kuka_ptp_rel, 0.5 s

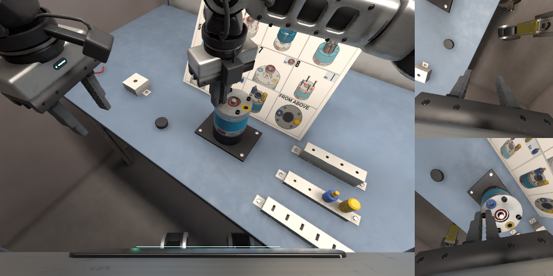R joints 84 20 -79 102 -95 99 55, 401 -25 145, 2 0 -100, 44 -90 0, 9. L joints 106 59 -92 132 -75 94 -38, 313 199 195, 0 0 -100, -93 36 0, 50. Torso joints 380. Base. Head 0 57. Camera 110 0 440, 54 0 -84, 0 -100 0

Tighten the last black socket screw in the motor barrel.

R: PTP_REL {A1 -0.79, A2 -0.51, A3 0.86, A4 -0.19, A5 -0.88, A6 1.32, A7 42.54}
R: GRIP(6.2)
